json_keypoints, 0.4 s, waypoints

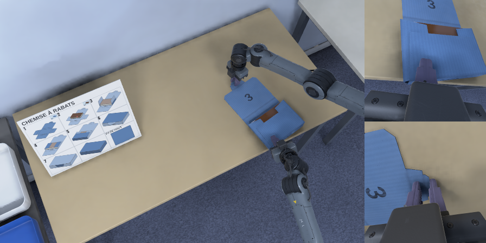R 595 -596 13, -4 4 -100, 68 -73 -6, 18. L 416 -299 55, 29 -75 -59, -87 -47 17, 0. Base. Camera 731 349 1520, 5 -42 -90, -99 -12 0
{"right": {"points": [599.6, -601.6, 132.9, 582.1, -582.7, 14.2, 607.9, -610.2, 12.0]}, "left": {"points": [381.5, -209.1, 126.3, 407.4, -304.0, 56.9, 424.7, -294.7, 53.5]}, "base": [0.0, 0.0, 0.000]}

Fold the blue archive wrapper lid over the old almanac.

{"right": {"points": [594.6, -597.8, 121.9, 578.3, -580.7, 3.3, 599.6, -603.0, 1.2]}, "left": {"points": [379.2, -207.2, 120.3, 405.0, -301.5, 50.0, 422.3, -292.1, 46.6]}, "base": [0.1, -0.1, 0.000]}
